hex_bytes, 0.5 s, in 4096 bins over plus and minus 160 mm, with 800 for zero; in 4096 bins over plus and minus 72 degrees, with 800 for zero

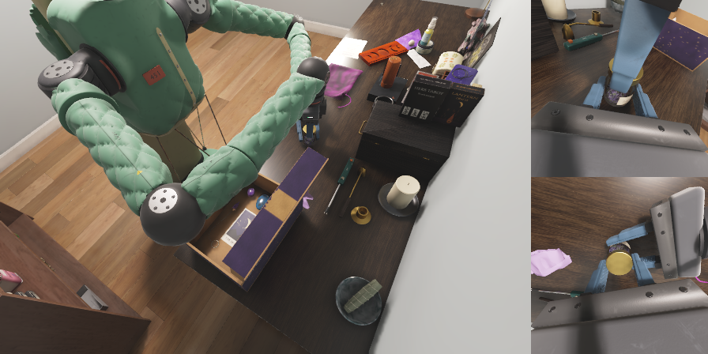R 85 653 611, 0 100 0, 13 0 99, 42. L 85 698 612, 5 37 -93, -100 0 -5, 47. Camera 723, -8 83 54, 100 10 0

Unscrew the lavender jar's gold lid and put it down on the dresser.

7FA8017F98028004B9B418018027F9800800800AAC
